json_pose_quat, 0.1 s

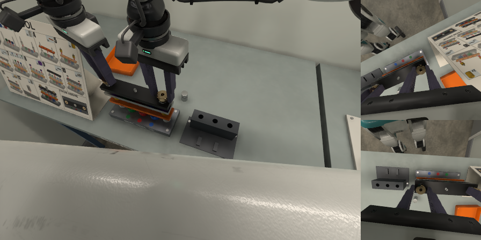R 388 79 175, 0 0 -100, 34 94 0, 43. L 436 256 174, 0 0 -100, 53 85 0, 31. Base. Head 5 62. Camera 134 6 507, 47 4 -88, 9 -100 0
{"right": {"position": [0.388, 0.079, 0.175], "rotation": [0.000, -0.174, -0.985, 0.002], "gripper": 0.043}, "left": {"position": [0.436, 0.256, 0.174], "rotation": [0.000, -0.277, -0.961, -0.002], "gripper": 0.031}, "base": [0.000, 0.000, 0.000], "head": [0.087, 1.083]}

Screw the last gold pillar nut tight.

{"right": {"rotation": [0.001, 0.056, -0.998, 0.002]}, "left": {"rotation": [0.000, -0.498, -0.867, -0.001], "gripper": 0.021}}
